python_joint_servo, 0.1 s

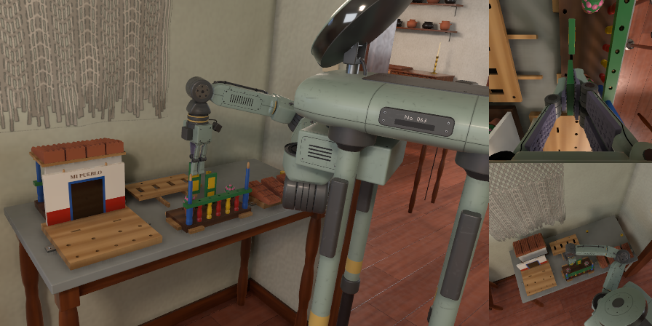R joints 71 105 -68 117 113 -101 -18, 613 -60 136, 1 0 -100, -94 35 0, 7. Torso joints 553. Base. Camera -108 941 590, 45 -83 -33, -86 -50 7
arm.servo_j([1.238, 1.826, -1.190, 2.049, 1.977, -1.770, -0.314])
arm.gripper.move(0.007)
torso.move(0.553)
base.move(0.000, 0.000, 0.000)

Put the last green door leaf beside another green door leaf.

arm.servo_j([1.276, 1.811, -1.198, 2.072, 1.966, -1.769, -0.338])
arm.gripper.move(0.000)
